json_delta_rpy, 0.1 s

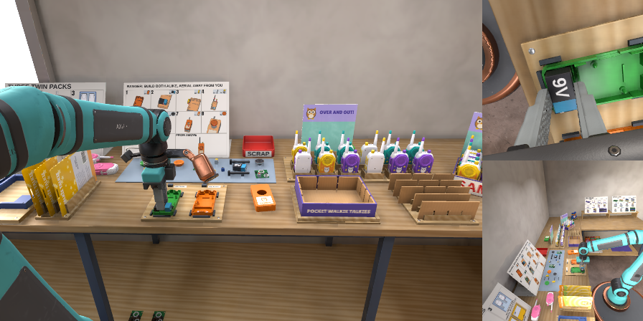R 295 271 41, 1 0 -100, 56 83 1, 26. Base. Camera 97 -479 523, 47 77 -43, 85 -53 -2

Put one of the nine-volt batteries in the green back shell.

{"arm": {"position": {"x": -0.1, "y": -0.2, "z": -0.4}, "grip": 0.18}}
